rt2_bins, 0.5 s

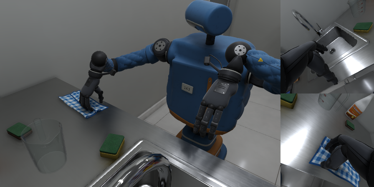R 500 -356 25, -20 2 -98, 98 -9 -20, 46, tips 17 15 124, 26 78 125, 6 78 125, -15 78 121. L 472 175 167, 0 0 -100, -100 0 0, 96, tips 17 13 122, 29 -106 123, 6 -107 125, -18 -107 121. Camera 994 329 563, -67 -55 -51, -63 78 -1

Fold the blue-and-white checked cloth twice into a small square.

0 117 128 135 128 128 128 132 128 128 128 128 128 128 128 128 128 128 128 128 128 128 128 128 128 128 0 128 128 128 128 128 128 128 128 128 128 128 128
